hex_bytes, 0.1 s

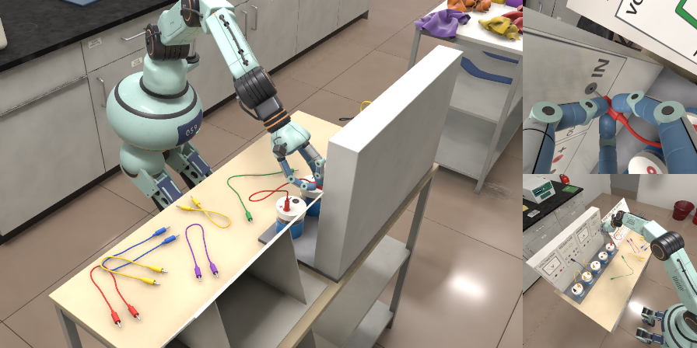R 141 761 959, 56 72 -41, -54 69 48, 8, tips 0 -11 143, 12 4 144, -12 4 144. Base. Camera 984, 1 61 79, 100 -2 0

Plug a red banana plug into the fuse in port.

7F87EF8057F17FB7F9FFF800800800800800800800800800800800800
